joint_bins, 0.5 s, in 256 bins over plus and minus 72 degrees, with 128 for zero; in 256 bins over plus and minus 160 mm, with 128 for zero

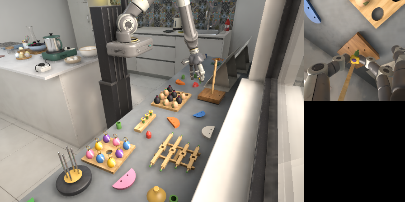R joints -45 40 -19 127 4 -1 -98, 512 174 953, 33 -5 -94, -57 79 -24, 15, tips 0 -22 175, 30 98 175, 0 16 177, -30 94 176. Torso joints 922. Base. Camera 840 -1043 1451, -45 76 -48, 87 49 -3

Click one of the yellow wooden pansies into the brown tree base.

120 139 125 115 132 134 134 1 128 128 128 128 128 128 128 128 128 128 128 128 128 128 128 128
